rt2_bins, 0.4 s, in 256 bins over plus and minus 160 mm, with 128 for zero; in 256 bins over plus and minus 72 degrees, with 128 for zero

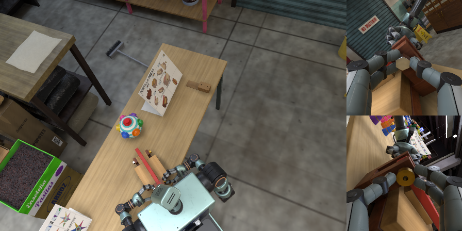R 316 -54 103, 5 100 0, 44 -2 90, 27, tips 0 -21 144, 12 23 146, -12 22 146. L 321 49 103, -4 -100 0, -74 3 -67, 14, tips 0 16 145, 12 -14 146, -12 -16 145. Base. Camera -167 4 1845, 43 -19 -88, -59 -80 -11

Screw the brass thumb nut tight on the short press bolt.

0 130 128 128 123 56 130 203 128 125 129 128 125 128 128 125 128 128 128 130 132 200 129 254 128 128 128 128 128 128 128 128 128 128 128 128
